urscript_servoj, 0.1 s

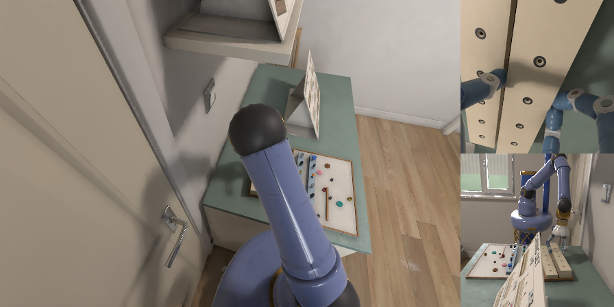R joints -51 45 -31 107 28 28 -75, 500 188 54, 16 -8 -98, 17 98 -5, 45, tips 0 -41 147, 8 22 141, -6 26 140. Torso joints 586. Base. Camera 11 172 782, 57 17 -80, 28 -96 0
servoj([-0.8919, 0.7938, -0.5337, 1.8694, 0.4870, 0.4969, -1.3104])
rq_move(174)
set_thumb([0.000, -0.041, 0.147])
set_index([0.008, 0.022, 0.141])
set_middle([-0.006, 0.026, 0.140])
set_torso([0.586])
set_base([0.000, 0.000, 0.0000])

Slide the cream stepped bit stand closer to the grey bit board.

servoj([-0.8901, 0.7931, -0.5325, 1.8676, 0.4886, 0.4994, -1.3094])
rq_move(168)
set_thumb([0.000, -0.042, 0.147])
set_index([0.010, 0.023, 0.141])
set_middle([-0.008, 0.028, 0.140])
set_base([0.000, 0.000, 0.0003])
